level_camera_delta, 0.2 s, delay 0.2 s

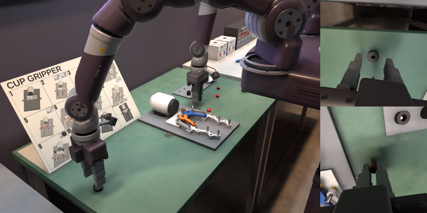R 145 538 1075, -1 100 0, 61 0 79, 14. L -190 517 578, 1 100 0, -70 0 71, 44. Base. Camera 571, -1 47 88, 100 2 0

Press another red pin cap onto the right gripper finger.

R506462426500500500486 L500500500500500500501 B500500500
